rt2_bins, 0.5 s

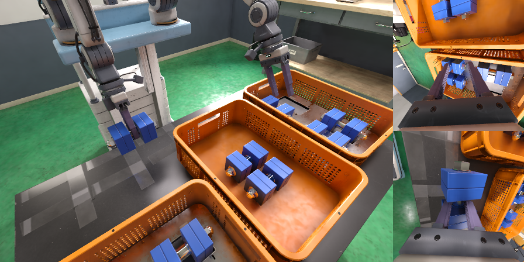R 670 -178 136, 35 2 -93, 93 0 35, 27. L 873 275 212, 50 8 -86, -87 5 -50, 46. Camera 1148 -256 551, -60 41 -69, 58 81 -3

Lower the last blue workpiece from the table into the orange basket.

0 155 173 172 135 132 130 255 128 128 128 128 128 128 107
